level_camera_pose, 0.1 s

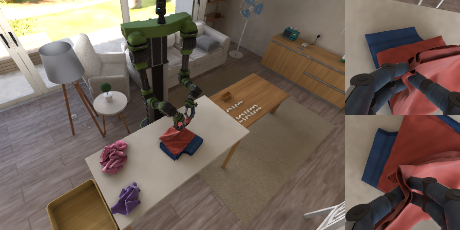R 124 1148 884, 21 98 -7, -97 22 12, 0, tips 0 -1 144, 12 14 145, -12 13 146. L 208 1156 1005, 8 78 -62, -86 -26 -44, 0, tips 0 16 143, 12 0 145, -12 1 146. Base. Camera 2140, 4 75 66, 100 -5 0
R531787471521598493403522512000t500500500i500500500m500500500 L552789501508578438414474456000t500500500i500500500m500500500 B500500500

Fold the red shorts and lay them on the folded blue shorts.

R534790469519598494403520511000t500527480i500477489m500477489 L555792499508582443416475452000t500471484i500522486m500523485
